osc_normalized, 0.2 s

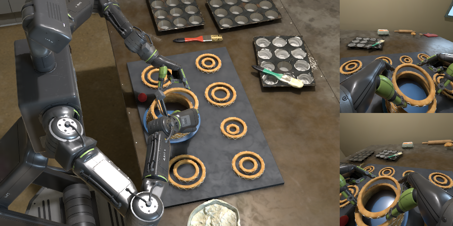R 434 -59 919, 1 68 -74, 100 -1 1, 64, tips 11 -7 124, 12 99 125, 6 43 67, -10 41 59, -21 40 54. L 435 55 921, 2 -68 -74, -100 -1 -1, 65, tips 11 9 124, 13 -98 126, 6 -44 67, -10 -41 60, -22 -40 54. Base. Camera 131 -1134 2288, 15 62 -77, 97 -23 0

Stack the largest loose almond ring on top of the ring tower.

[-0.082, 0.023, -0.041, 0.000, 0.000, 0.000, -0.02, 0.009, 0.004, 0.000, 0.000, 0.000, 0.000, 0.000, 0.006, -0.006, 0.001, 0.005, -0.007, 0.000, 0.000, 0.000, -0.083, 0.034, -0.053, 0.000, 0.000, 0.000, -0.04, 0.000, 0.000, 0.000, 0.000, 0.000, 0.000, 0.000, 0.000, 0.000, 0.000, 0.000, 0.000, 0.000, 0.000, 0.000, 0.000, 0.000, 0.000]
